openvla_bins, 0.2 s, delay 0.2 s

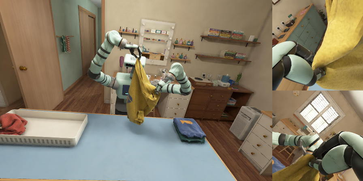R 14 -217 813, 39 84 38, 92 -36 -15, 0, tips 14 36 103, 18 47 106, 4 42 104. L 144 13 830, -31 83 47, 64 -19 75, 0, tips 13 -38 101, 18 -47 106, 4 -46 103. Base. Camera 1514, 11 -91 -41

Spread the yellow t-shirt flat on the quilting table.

116 133 127 129 132 139 0 128 128 128 128 128 128 128 128 128 131 108 128 125 111 116 0 128 128 128 128 128 128 128 128 128 128 128 128
